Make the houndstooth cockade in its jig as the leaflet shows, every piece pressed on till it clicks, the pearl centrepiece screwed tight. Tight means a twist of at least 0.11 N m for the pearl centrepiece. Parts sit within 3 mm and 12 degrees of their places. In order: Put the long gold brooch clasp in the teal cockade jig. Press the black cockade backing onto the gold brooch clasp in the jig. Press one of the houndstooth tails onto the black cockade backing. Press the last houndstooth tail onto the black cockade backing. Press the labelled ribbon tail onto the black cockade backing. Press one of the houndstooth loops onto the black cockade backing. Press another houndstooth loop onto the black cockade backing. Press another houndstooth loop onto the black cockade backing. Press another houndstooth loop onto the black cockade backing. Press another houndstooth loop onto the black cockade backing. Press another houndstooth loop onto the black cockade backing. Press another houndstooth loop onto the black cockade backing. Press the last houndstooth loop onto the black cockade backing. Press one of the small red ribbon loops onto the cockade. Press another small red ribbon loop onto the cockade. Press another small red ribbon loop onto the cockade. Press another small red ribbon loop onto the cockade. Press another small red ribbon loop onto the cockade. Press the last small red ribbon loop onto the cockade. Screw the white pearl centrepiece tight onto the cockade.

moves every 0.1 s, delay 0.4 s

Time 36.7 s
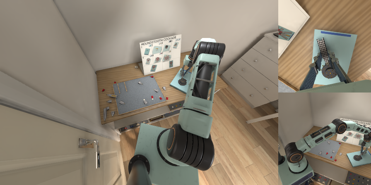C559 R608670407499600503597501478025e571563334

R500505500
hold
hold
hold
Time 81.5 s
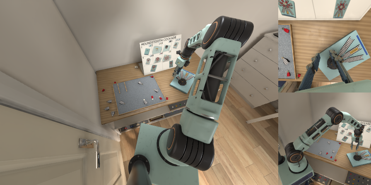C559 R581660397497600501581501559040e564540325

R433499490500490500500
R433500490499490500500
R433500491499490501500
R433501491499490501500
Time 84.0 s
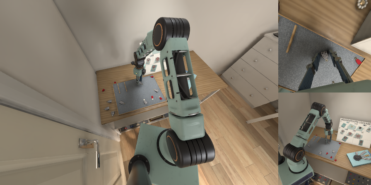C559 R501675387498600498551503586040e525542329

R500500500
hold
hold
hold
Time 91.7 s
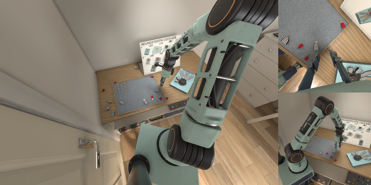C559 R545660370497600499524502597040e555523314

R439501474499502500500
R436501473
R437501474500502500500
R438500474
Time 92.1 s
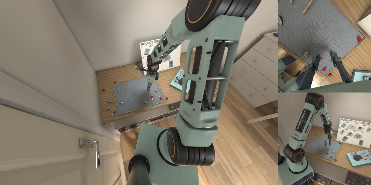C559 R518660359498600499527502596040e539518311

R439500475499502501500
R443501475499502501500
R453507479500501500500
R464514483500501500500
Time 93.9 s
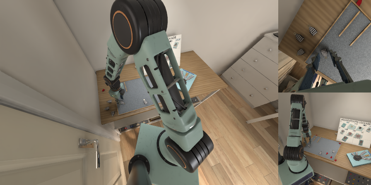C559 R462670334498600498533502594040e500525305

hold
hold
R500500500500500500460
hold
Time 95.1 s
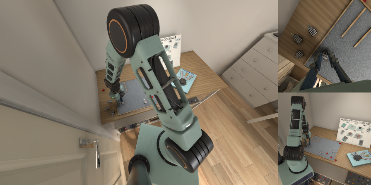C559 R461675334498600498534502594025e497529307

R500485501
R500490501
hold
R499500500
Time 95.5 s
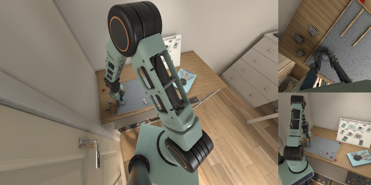C559 R462673334498600498534502594025e498527306

hold
hold
hold
R501497501
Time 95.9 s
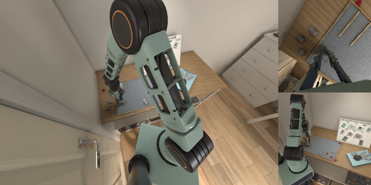C559 R462669334498600498534502594025e500525305

R504493502
R514485504500497500500
R526480508500495500500
R542482514500492500500
R554489518499489500500
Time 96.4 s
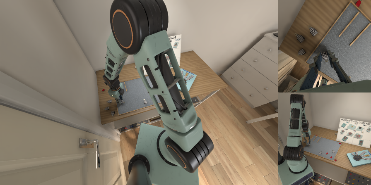C559 R462668334498600498534502594025e500525304

R561495520499487500500
R563498520500487499500
R563500521500487499500
R563500521500487499500
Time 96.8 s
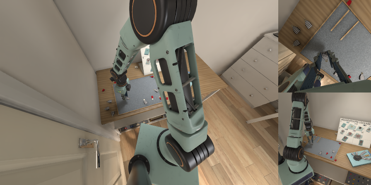C559 R476661339498600499524502597025e510519304

R565501522500487499500
R565501521501487499500
R566501522501487499500e538504502
R566500522500486500500e538506502
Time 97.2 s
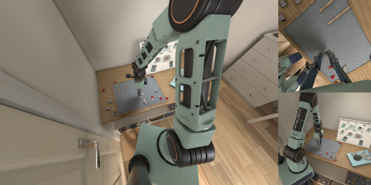C559 R500660347499600498507502600025e529516307

R564500522500486500500e539508502
R562500521501487499500e538510501
R564501521501487499500
R563502520501487499500
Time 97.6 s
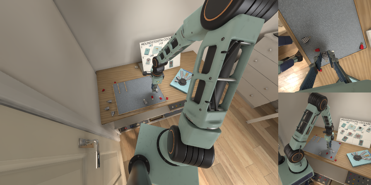C559 R529660356500600498487502599025e547517309

R563501521501487499500
R558501520501488499500
R549506517500490499500
R538512513500492499500
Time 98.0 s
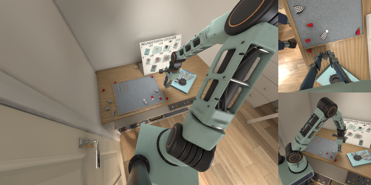C559 R557660366500600498467502594025e565522310

R522515508501495499500
R509516503
R502511501
R500505501
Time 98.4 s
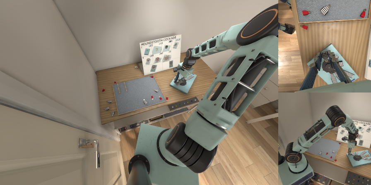C559 R584663375501600498449502586025e580531310

hold
hold
hold
R499500500500499500500
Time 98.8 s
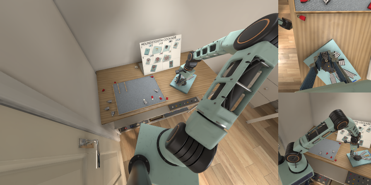C559 R588668376501600499446502584025e584536312

R499501500500498500500
R500503501500498500500
R500504501
R500506500500499500500
R500507500
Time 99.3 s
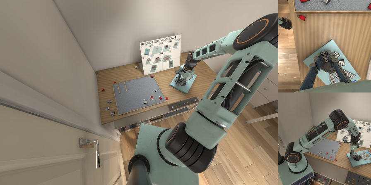C559 R588668376502600499446502584025e584536312

R500505500
R499503500
hold
hold
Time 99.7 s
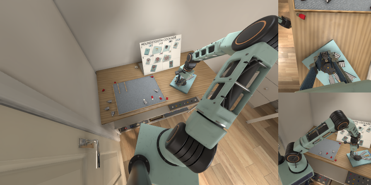C559 R588670376502600499444502583025e584538313

R500500500
R500498500
R500497501
hold
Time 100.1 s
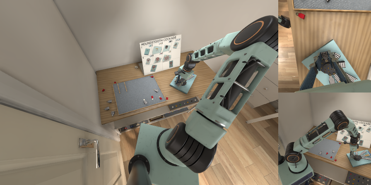C559 R588671377502600499444502583025e584538314

hold
R500499500
hold
hold
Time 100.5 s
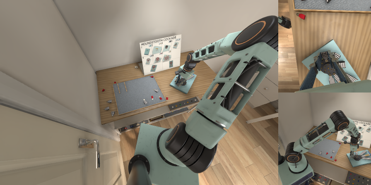C559 R588670377501600499444502583025e584538313

hold
R500501501499500501500
R500502501498500501500
hold
R499501500499500500515
R499501500500500500507
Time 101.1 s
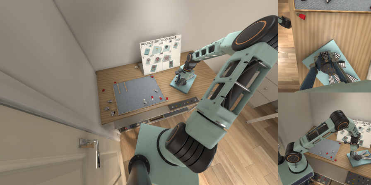C559 R588670377502600499444502583025e584538313

hold
R501500500
hold
hold
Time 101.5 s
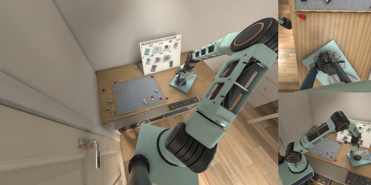C559 R588670377501600496444503583025e585539314

hold
R500497500
R499492500500500500505
R498484499
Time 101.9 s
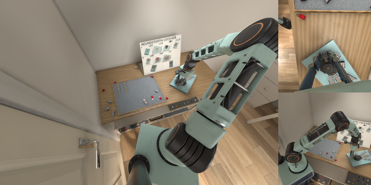C559 R588671377501600497444503583033e585539314

R495479498500502500504
R486481493499507500500
R473486487499512500500
R458492481500518500500
R447497476500523500500
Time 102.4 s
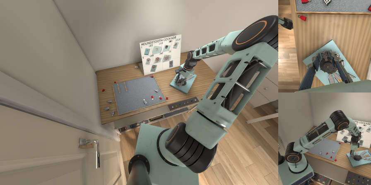C559 R588667377501600497444503583038e584537312

R441500473500526500500
R439501472499527500500
R440501472499527500500
R440501473500527500500
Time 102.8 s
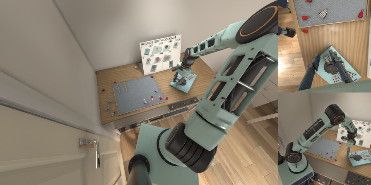C559 R576661372500600497460503592040e576528310

R440500472500527500500
R438499471499528500500
R438499472499527500500
R437500473500527501500
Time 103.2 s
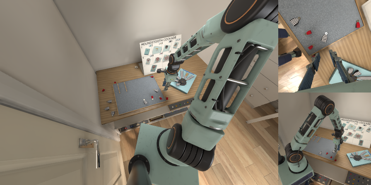C559 R550661359499600497500503600040e558519309

R438501472500528501500
R439501472499527500500
R439500471499527500500
R437499471500527501500
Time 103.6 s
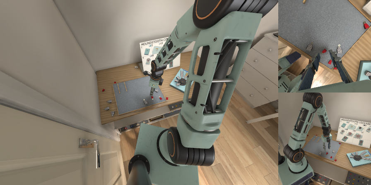C559 R524661347499600498540502592040e538514305

R437498470500527501500
R437498470500527500500
R436500471500528500500
R439503473500527501500
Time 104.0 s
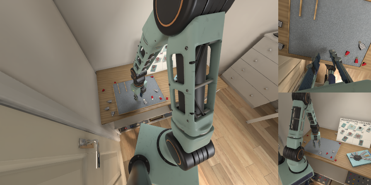C559 R497661334498600499574502567040e518513299

R448508477500523501500
R457514480500519501500
R472520487500513501500
R484523493500507501500
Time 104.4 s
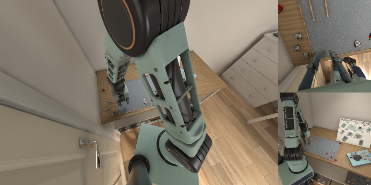C559 R469660321498600500595502531040e499515288

R493518497500503501500
R498511499
hold
R501501500
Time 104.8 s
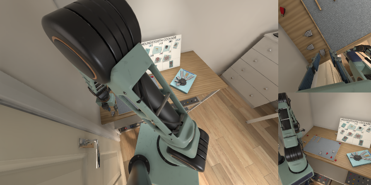C559 R450666313498600501600502502040e485521283

hold
hold
hold
R500502501
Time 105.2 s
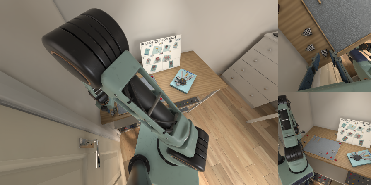C559 R448672311498600501600502500040e481525284

R499504501
R499508501
R500511500
R500511500
R500509500
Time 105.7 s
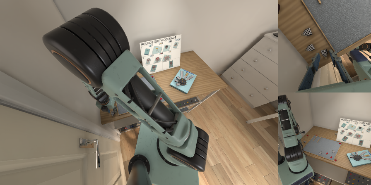C559 R448672312497600501600503500040e481525284

R500505500
R500502500
hold
R499500500500500500460
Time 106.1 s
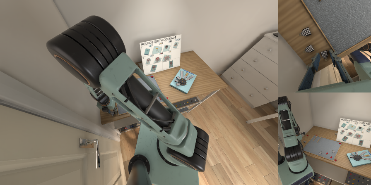C559 R448676312497600501600503500040e479528286

hold
hold
hold
hold
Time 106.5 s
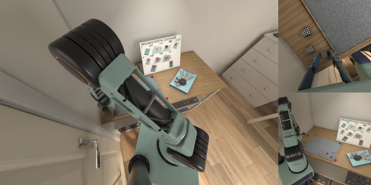C559 R448678312497600501600503500040e479529286

hold
R500499500
R500494500
R501490500
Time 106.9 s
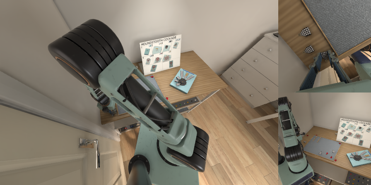C559 R448678312497600501600503500025e479529286

R501486500
R500485501
R500490501
hold
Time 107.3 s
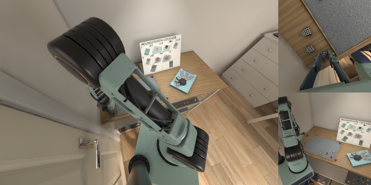C559 R448676312497600501600503500025e479528286

hold
hold
hold
R502497500
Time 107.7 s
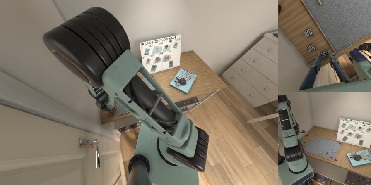C559 R448671312497600501600503500025e482525284

R505492502
R515484507500501500500
R527478513e521483499
R539479521499501499500
R549484528500502499500
R556491533500503499500
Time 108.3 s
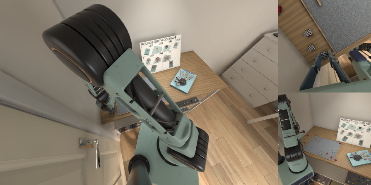C559 R449670312497600501600503500025e483523284

R559496533
R559499534500502499500
R558500534
R559500534501502500500
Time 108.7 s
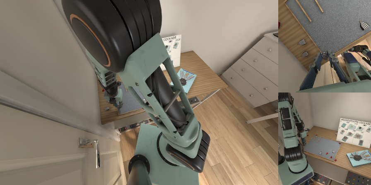C559 R465661321497600501600503497025e495516286

R560500533501503500500
R559500532500503499500
R559500534500502499500
R559501534501502499500
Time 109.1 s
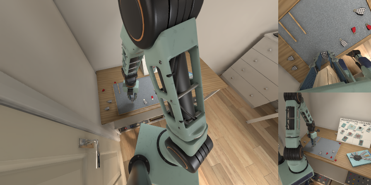C559 R491660336498600501600502494025e508514295

R560501534501502499500
R558501534501503499500
R558502533
R558501532501502499500
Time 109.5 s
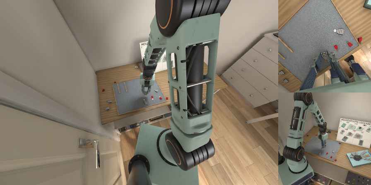C559 R518660351498600501600503491025e523515304

R558500531501502499500
R559499531501503499500
R560499531
R559500532501502500500
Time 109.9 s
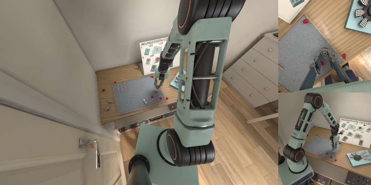C559 R544661366498600501599502487025e536520313

R557500532501502500500
R557501531501502499500
R556502530501502499500
R547507525502502499500
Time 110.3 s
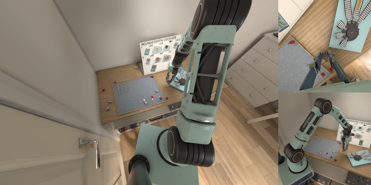C559 R570660380499600502599501484025e549528320

R535513519502502499500
R521517512
R510518507
R503512503
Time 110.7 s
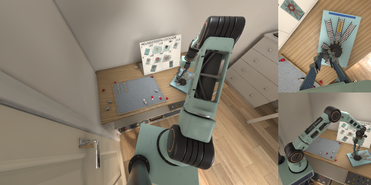C559 R595661394499600502598502481025e563542327

R500505501
hold
hold
hold
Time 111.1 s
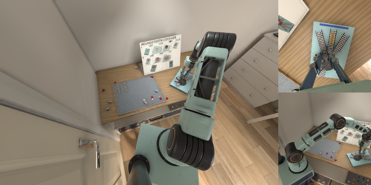C559 R606667399499600503598501479025e569553331

R500500501
hold
R500502501
R500504501
R500507501
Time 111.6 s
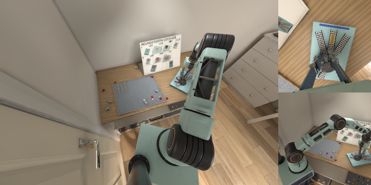C559 R606669400500600503598501479025e569554331

R500507501
R500505501
R500505501
hold
